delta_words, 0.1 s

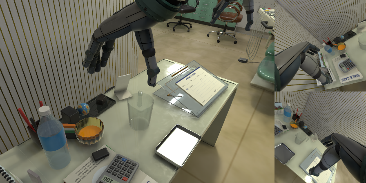R 322 171 666, 0 100 0, -87 0 49, 93, tips 15 -10 122, 21 103 119, 4 105 123, -13 105 119, -28 101 98. L -18 175 320, 0 100 0, 88 0 -48, 93, tips 15 10 122, 21 -103 119, 4 -105 123, -13 -106 119, -28 -102 98. Camera 1433, 2 57 82, 100 -3 0

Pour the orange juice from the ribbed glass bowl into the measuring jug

R right 0 L left 24 down 32 away 13 ccw 2
